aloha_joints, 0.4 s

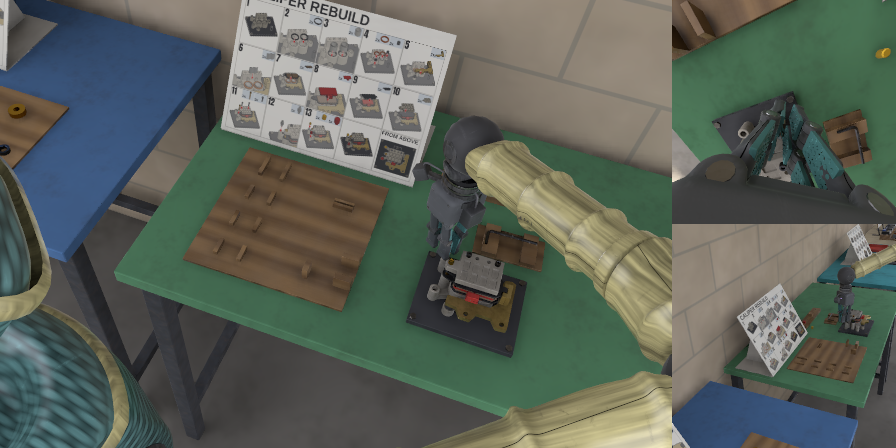R joints 125 48 50 109 108 72 -11, 707 -263 80, 0 -1 -100, 88 -48 0, 9. Torso joints 561. Base. Camera -6 -359 971, 57 24 -78, 46 -88 7
[2.179, 0.840, 0.876, 1.903, 1.883, 1.262, -0.197, 0.08, 0.561, 0.000, 0.000, 0.000]

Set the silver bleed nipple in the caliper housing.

[2.172, 0.840, 0.874, 1.905, 1.877, 1.253, -0.204, 0.00, 0.561, 0.000, 0.000, 0.000]
